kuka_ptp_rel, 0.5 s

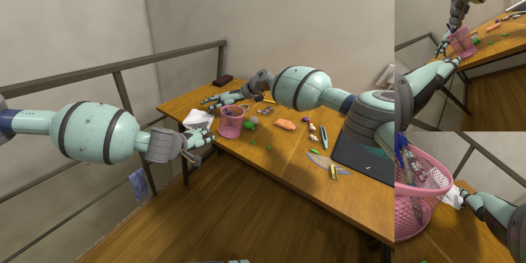R joints 91 29 -99 53 -46 52 122, 710 -140 740, 7 16 -99, 40 90 17, 12, tips 55 104 74, 21 108 123, 4 153 102, -18 145 97. L joints 96 29 -108 122 33 -59 92, 500 -24 720, 16 -19 -97, -89 40 -22, 30, tips 55 -104 74, 27 -143 97, 5 -153 102, -18 -145 97. Torso joints 163. Camera 131 -4 1120, 78 -3 -63, -4 -100 0

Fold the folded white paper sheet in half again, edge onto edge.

R: GRIP(8.2)
R: SET_index({index_x -0.2, index_y -3.9, index_z 1.2})
L: PTP_REL {A1 -1.88, A2 -1.01, A3 -0.19, A4 -2.57, A5 -1.43, A6 1.09, A7 -0.38}
L: GRIP(29.6)
